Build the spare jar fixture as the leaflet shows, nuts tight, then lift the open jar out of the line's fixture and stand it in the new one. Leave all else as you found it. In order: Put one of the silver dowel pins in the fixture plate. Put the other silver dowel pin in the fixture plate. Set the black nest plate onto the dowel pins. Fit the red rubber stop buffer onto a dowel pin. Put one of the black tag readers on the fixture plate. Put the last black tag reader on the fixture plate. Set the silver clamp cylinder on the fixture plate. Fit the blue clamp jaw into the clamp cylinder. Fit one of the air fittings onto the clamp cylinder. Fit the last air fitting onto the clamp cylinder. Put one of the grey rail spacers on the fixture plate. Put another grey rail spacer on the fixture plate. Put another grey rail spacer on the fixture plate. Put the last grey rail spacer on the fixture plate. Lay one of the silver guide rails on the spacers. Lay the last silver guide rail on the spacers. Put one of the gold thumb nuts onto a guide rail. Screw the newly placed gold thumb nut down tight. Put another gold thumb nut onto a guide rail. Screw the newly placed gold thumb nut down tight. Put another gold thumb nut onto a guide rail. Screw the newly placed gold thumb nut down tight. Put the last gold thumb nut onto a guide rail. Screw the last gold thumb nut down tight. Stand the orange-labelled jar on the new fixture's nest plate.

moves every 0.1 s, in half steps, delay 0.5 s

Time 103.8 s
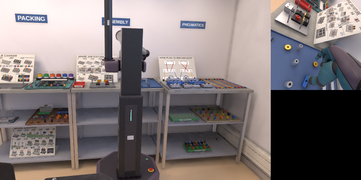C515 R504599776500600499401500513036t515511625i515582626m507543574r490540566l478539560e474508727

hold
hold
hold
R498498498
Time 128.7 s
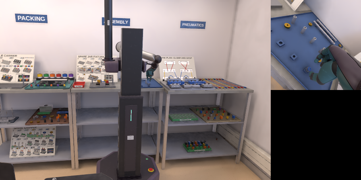C515 R536604735500600500460500592017t515524624i515569625m506543574r490540566l479539559e469529726

R500516500
R500530500
R500540500
R500540498
R500532498
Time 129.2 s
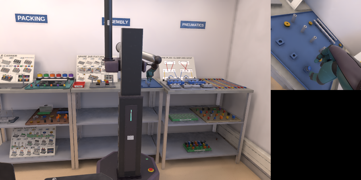C515 R537605735500600500460500592017t515524624i515569625m506543574r490540566l479539559e469529726

R500520498
hold
hold
R500500498t500504500i500496500
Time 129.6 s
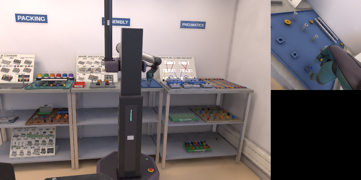C515 R537610735500600500460500592017t515524624i515569625m506543574r490540566l479539559e470531726

R500500498
Rt500504500i500496500
Rt500503500i500496500
Rt500503500i500496500
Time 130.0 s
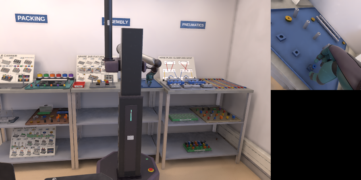C515 R537613735500600500460500592017t515524624i515569625m506543574r490540566l479539559e470532726

Rt500503500i500496500
Rt500503500i501496500
Rt500503500i501496500
Rt500503500i501495500
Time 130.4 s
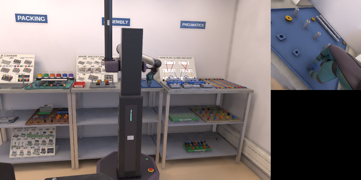C515 R537613735500600500460500592011t515528624i515566625m506543574r490540566l479539559e470532726

Rt500503500i500496500
Rt500499500i499500500
Rt500505499i500495498
Rt501510497i502490496m500500497r500500497l500500497
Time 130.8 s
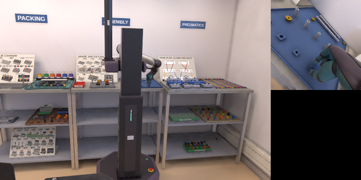C515 R537613735500600500460500592005t515532624i516561625m506543574r490540566l479539559e470532726

Rt501514495i502487495
Rm500500497r500500497
R500500498t501513496i502488496m500500497r500500497l501501498
Rm500500497l501501498e498508498
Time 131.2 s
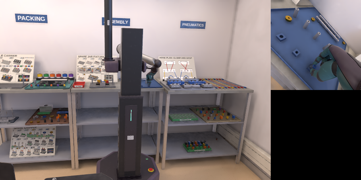C515 R537613735500600500460500592003t515533624i516559626m506543574r490540566l479539559e470532726

Rm500500497r500500497l501501498
Ri502487495m500500497r500500497l500500498
hold
Rt502513496m500500497r500501497l500500498
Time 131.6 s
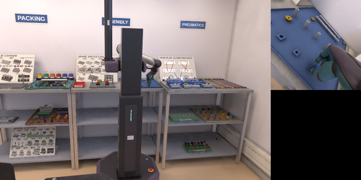C515 R537613735500600500460500592001t515535624i516557625m506544571r490540563l479539557e470532726

hold
Rm500500497l500501498
hold
Rm500501498r499501499
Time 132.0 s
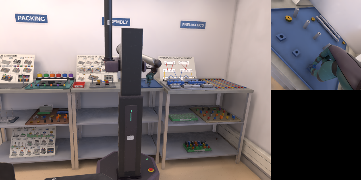C515 R537613735500600500460500592001t515535624i516557625m506544567r490540559l479540554e470533725

R500496498
R500486498
R500468498
R496438497
R484412496e470452499
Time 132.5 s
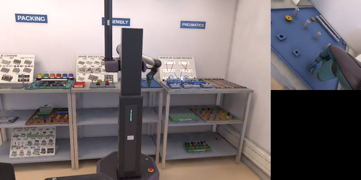C515 R537613735500600500460500592001t515535624i516557625m506544563r490541556l478541551e470533725

R443406489e433448486
R400418480e394448467
R362444475502498502500t503513496i502488496r500502500e362448450
R341470469e347450430
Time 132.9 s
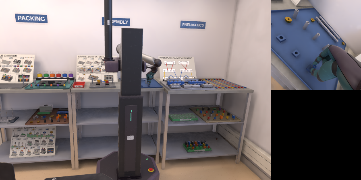C515 R536609735500600500460500592001t515535624i516557625m506545563r490542556l478541551e469531726

R333488466e340450411
R331494466e339448388
R332498464e345448367
R332500464
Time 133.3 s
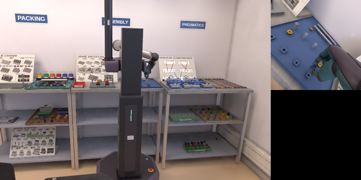C515 R524596733500600501460500592001t515535624i517557625m506545563r490542556l478541551e455522722

R332498464502500502500
R332498464
R332498464
R332500464
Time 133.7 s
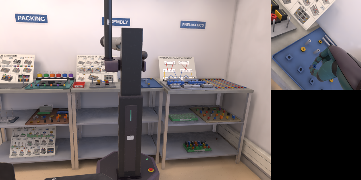C515 R497595729500600501459499591001t516535624i517557625m506545562r490543556l478541551e430515706

R331500466
R335500466502500500500
R347506468
R367514471
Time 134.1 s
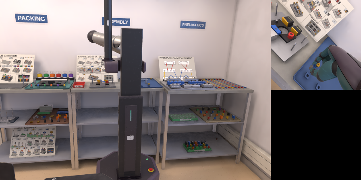C515 R470595724499600502459498591001t516535624i517558625m506545562r490543556l478541551e411503678

R406524477
R445530488
R475524494
hold
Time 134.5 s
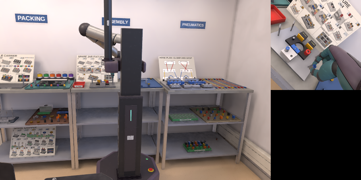C515 R443595719499600502459497591001t516535624i517558625m506545562r490543556l478541551e406492649

hold
hold
R502500498
hold
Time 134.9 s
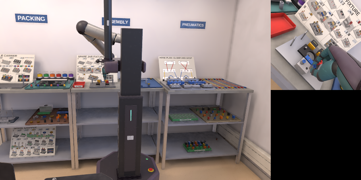C515 R431599716499600503459497591001t516535624i517558625m506545562r490543556l478541551e405492639

hold
R504504499
R504508499
R504512499
R504512501
R504512501
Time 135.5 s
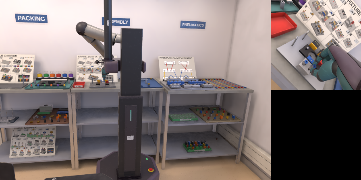C515 R431600716499600503459497591001t516535624i517558625m506545562r490543556l478541551e405493638

R502512500
hold
R502506498
hold
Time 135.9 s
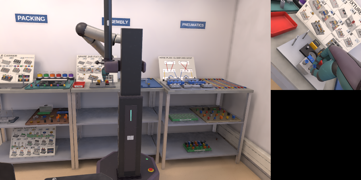C515 R431602716499600503459497591001t516535624i517558625m506545562r490543556l478541551e404495638

hold
R500504498t503515495i502485494
R501506496t503519493i502481492
R501510496
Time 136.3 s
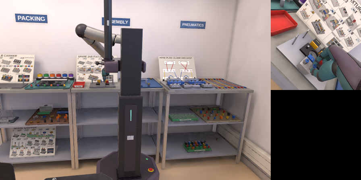C515 R431603716499600503459497591001t516535624i517557625m506545562r490543556l478541551e404496639

R503514496
R503518496
R505520497
R503522496
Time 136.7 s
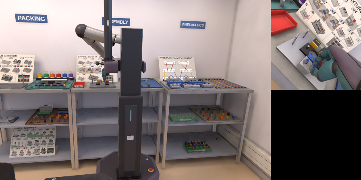C515 R431603716499600503459497591001t516535624i516557625m506545562r490543556l478541551e404497639

R503524496
R503524496t502519493i504481492
hold
R502506498
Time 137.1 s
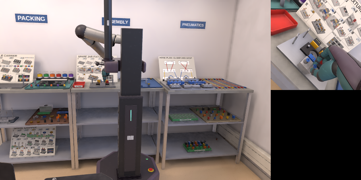C515 R431604716499600503460496591001t516535624i516557625m506545562r490543556l478541551e404498638

R498498498
R496498497
hold
hold
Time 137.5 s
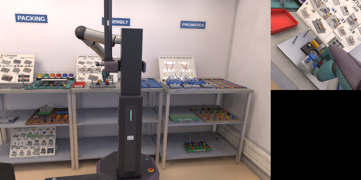C515 R432605716498600503460496592000t517536624i520558625m506545562r490543556l478541551e403500638

hold
R500498498t502514495i497484493
R502498498t501505498i499495498
R502496498t501499500i501501500
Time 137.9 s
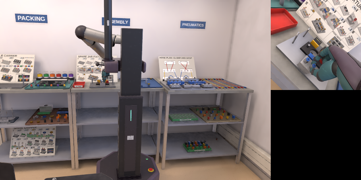C515 R431605716499600503460497592000t516536624i522557625m506545562r490543556l478541551e403499638

R504494499t501497500i502503500
R502488498t501495500i502504500
R500478498t500492500i499508500m500499505r500498503l500500503
R500458498t500494501i496506500m500499506r500499503l500499503
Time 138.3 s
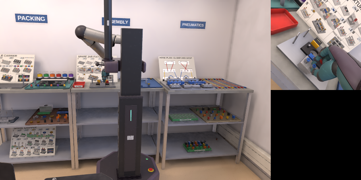C515 R431605716499600503459497591001t514536623i519558625m506545562r490543556l478541551e403499638

R500440498m500500506r500498506l501498506e521428493
R502440500i496501500m500500506r500499503e523426493
R504450499i497500500m500500505l500500503e523438495
R504470501m500499504r500500502l500500502e514462498
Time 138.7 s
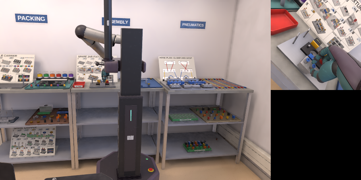C515 R431604716499600503459497591008t515530624i522563626m506544564r490543557l478541552e404497638

R502484498m500500502l500500502e509480497
Ri499500500r500500502e502492498
Rr500500502
hold
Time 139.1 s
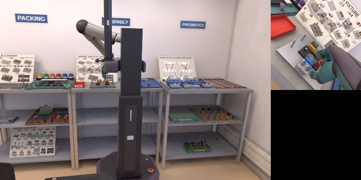C515 R431595716499600503459497591014t515527624i517567626m506544572r490541562l479539557e407487637

hold
Rr500499501
Rt500496501i500506501m500500505
Rt500484502i501517502m499504522
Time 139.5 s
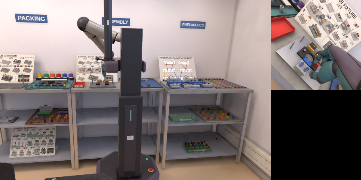C515 R431593716499600503459497591014t515527624i515567626m506544574r490541565l478539559e408484637

Rt500471501i504529501m498525543
Rt500468498i508530498m499548544
Rt500477496i506520496m501556526
Ri505509497m502535507
Rm502519500
hold
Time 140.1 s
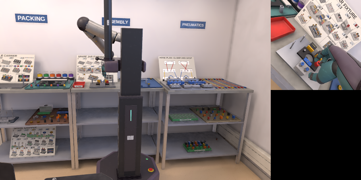C515 R431593716499600503459497591041t515511627i516585628m505548599r490540566l478539559e408484637

Rm500504500
hold
hold
hold
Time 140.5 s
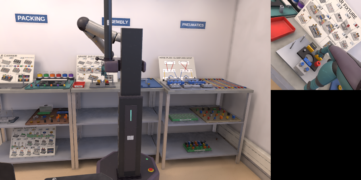C515 R431593716499600503459497591096t515489623i523601626m506603625r490540566l478539559e408484637

R513498508t500517502i500491500m500488500
R525498520
R550498542500502500500t500515501i500491499m500489500
R573500562500504500500t500510500i500492499m500488500
R598500584498506500500t500511500i500490500m500488500e504526634
R616500599498506500500t500512500i500488500m500488500e516530658
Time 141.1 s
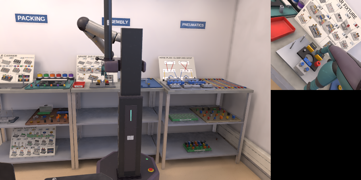C515 R431593716499600503459497591095t515492624i524600626m506603626r490540566l478539559e408485638

R627498607498506500500t500510500i500488500m500488500e532530671
R633500610498506500500t500509500i500488500m500488500
R633506610498506500500t500501499i500498499m500498499
R631514607498508500500t501510498i500495499m500495498r500500498l501500498
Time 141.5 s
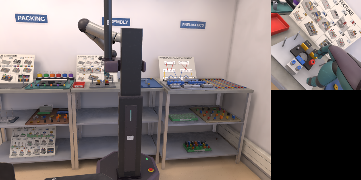C515 R441593725499600503461497592061t515510625i524586625m506586626r490540566l478539559e407488651

R617530595t500502500i500498500m500498500r500501500l501500500
R599544580500506500500t501509498i499493499m500493499r500500499l500500499
R567550553t500498501i500499501m500498501r500500501l500500501
R540546530500504500500t500505499i500498500m500498500
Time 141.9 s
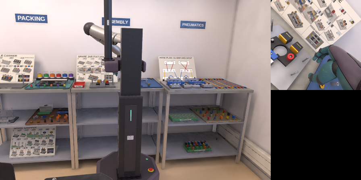C515 R460593742500600501464499593037t515521625i524573625m506574625r490540566l478539559e413493678

R519530511t499496501i501502501m500501501
Ri500501500
R504506499
Rm500501500
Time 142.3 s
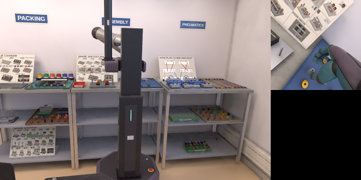C515 R477599756500600500467500594026t516527623i523568625m506569624r490540565l479539559e424501697

hold
hold
R502506500
R502514500
